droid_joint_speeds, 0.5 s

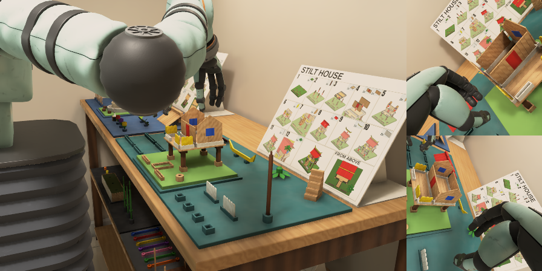R joints 41 70 -30 132 91 -83 51, 410 -191 228, 1 1 -100, 80 60 1, 40, tips 13 13 104, 18 66 105, 3 65 106. L joints 42 43 -53 135 56 -117 110, 399 100 149, 12 -3 -99, -99 11 -13, 18, tips 13 -24 104, 17 -54 105, 3 -54 105. Torso joints 303. Base. Camera 77 -902 388, 40 87 -28, 91 -41 0

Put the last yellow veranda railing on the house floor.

[0.00, 0.00, 0.00, 0.00, 0.00, 0.00, 0.00, 0.50, 0.000, 0.000, 0.000, 0.000, 0.000, 0.000, 0.000, 0.000, 0.000, -0.23, 0.53, 0.23, -0.07, -0.12, 0.75, -0.48, 0.76, 0.000, 0.003, -0.002, 0.000, -0.002, 0.000, 0.000, 0.000, 0.000, 0.000, 0.000, 0.000, 0.000]
